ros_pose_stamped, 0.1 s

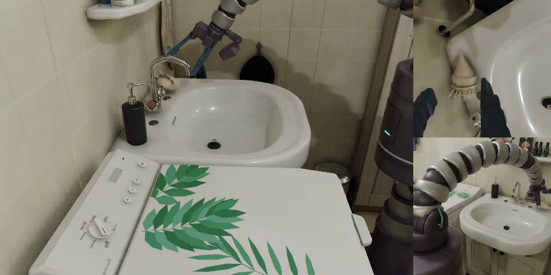R 820 -238 941, 50 -9 -86, -85 14 -51, 96. Camera 606 1110 1395, 10 -87 -48, -99 -11 -1
pose: {position: {x: 0.8202, y: -0.2385, z: 0.9407}, orientation: {x: -0.622, y: 0.737, z: -0.203, w: 0.168}}
gripper: {position: 0.0961}

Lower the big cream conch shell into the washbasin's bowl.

pose: {position: {x: 0.8204, y: -0.2383, z: 0.9409}, orientation: {x: -0.622, y: 0.736, z: -0.208, w: 0.168}}
gripper: {position: 0.0990}
